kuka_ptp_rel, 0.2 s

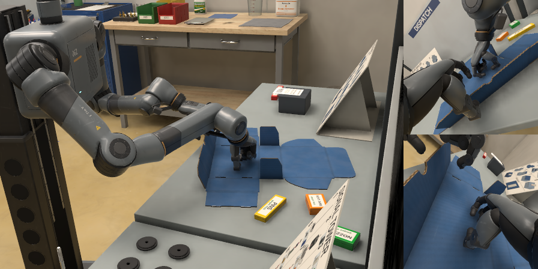R joints 38 21 -46 84 55 -60 -22, 578 34 798, 1 1 -100, 35 94 1, 16, tips 16 24 104, 26 69 106, 6 44 73, -13 40 65. L joints -12 25 -38 130 -21 -57 41, 468 107 873, 34 -5 -94, -93 14 -34, 37, tips 17 -10 114, 27 -83 115, 6 -44 75, -13 -40 66. Torso joints 654. Base. Camera 619 -1231 1477, -12 91 -41, 99 11 -5

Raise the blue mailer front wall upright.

R: GRIP(20.9)
L: PTP_REL {A1 0.03, A2 -0.09, A3 -0.08, A4 -0.12, A5 -0.11, A6 0.03, A7 0.04}
